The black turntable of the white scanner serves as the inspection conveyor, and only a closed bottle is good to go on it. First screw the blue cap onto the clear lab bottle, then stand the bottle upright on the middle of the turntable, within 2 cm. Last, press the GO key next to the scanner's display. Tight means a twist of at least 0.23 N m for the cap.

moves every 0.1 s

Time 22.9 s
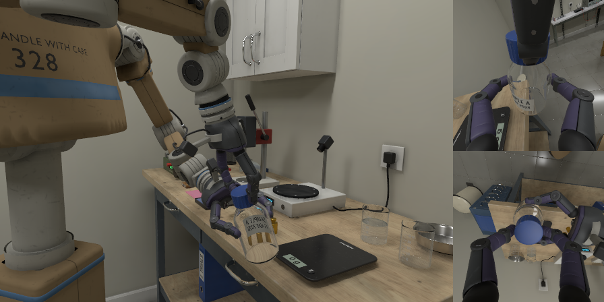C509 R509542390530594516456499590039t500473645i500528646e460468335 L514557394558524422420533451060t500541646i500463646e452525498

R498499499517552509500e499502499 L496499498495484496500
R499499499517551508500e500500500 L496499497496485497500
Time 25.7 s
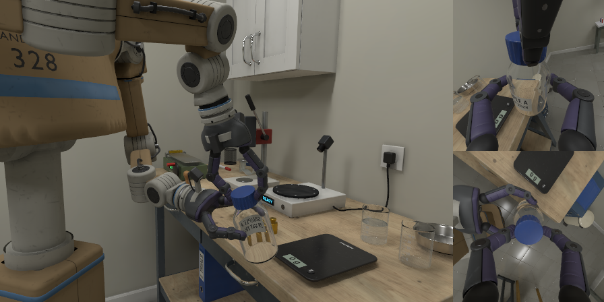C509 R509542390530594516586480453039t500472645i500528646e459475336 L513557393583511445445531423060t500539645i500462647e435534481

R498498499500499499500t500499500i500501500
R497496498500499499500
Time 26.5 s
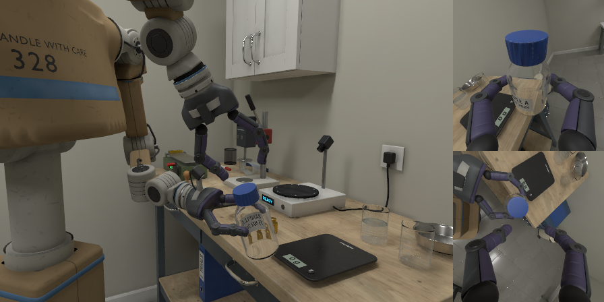C509 R508525381550583525587453484060t500461646i500538647e457466313 L514556398585511449448529420060t500540645i500462647e434534483

R507481474499488485500t500486500i500514500 L512494542498494502500
R505486482499492489500t500485500i500515500 L514493550497493502500e501488529
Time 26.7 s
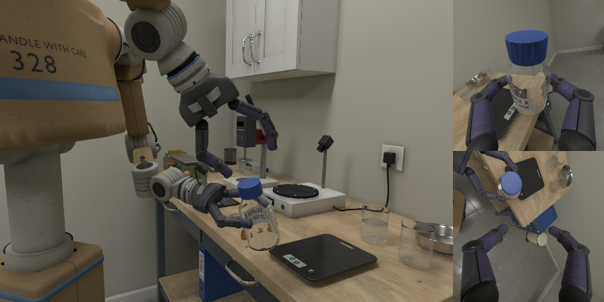C509 R510521375557577529582443492071t500456646i500543647e453466304 L517555407587512452451528418060t500540645i500462647e433533489

R502492491500496494500 L514493553497492502500
Rt500492500 L515493552497492502500
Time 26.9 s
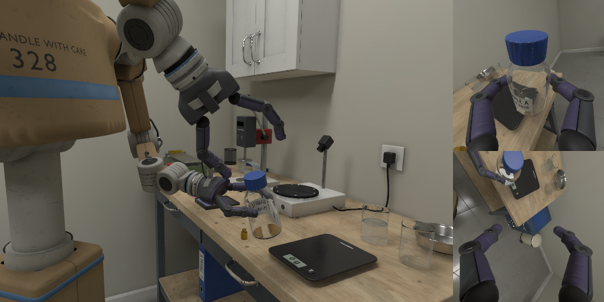C509 R511519373559574531579439495094t500444646i500554647e451467301 L520554418589512456455525414060t500540645i500462647e433530496

L515494552497492503500
L514494552497492502500
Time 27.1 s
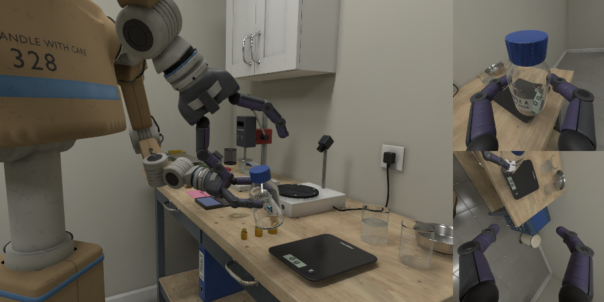C509 R511519373559574531579439495099t500441646i500557647e451467300 L523553429591514461459522411060t500540645i500462647e433527502

L514494551497492502500e504483528
L514494551497492502500
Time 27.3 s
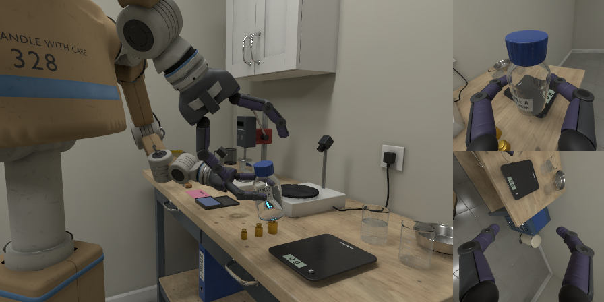C509 R511519373559574532579439495099t500442646i500557647e451467300 L526553440593514466463519409060t500540645i500462647e433524508

L515494552497492502500
L514494551498492502500
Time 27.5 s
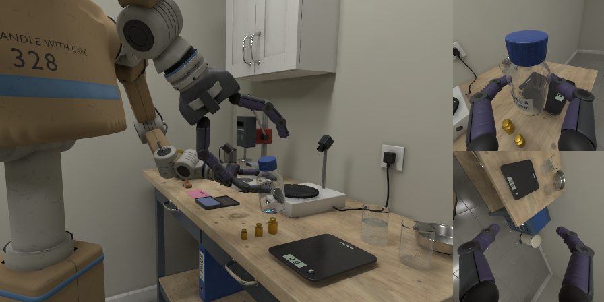C509 R511519373559574532579439495099t500442646i500557647e451467300 L530552452594515471468516407060t500540645i500462647e434520514

L514495551498492503500
L514495552497492503500
